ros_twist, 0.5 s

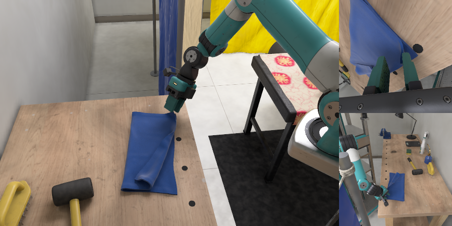R 712 -89 271, 8 55 -83, -13 -82 -56, 25. Camera 268 526 944, 44 -59 -68, -79 -61 2

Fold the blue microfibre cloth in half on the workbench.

twist: {linear: {x: -0.024, y: 0.141, z: 0.100}, angular: {x: -0.50, y: 0.45, z: -0.69}}
gripper: {position: 0.013}
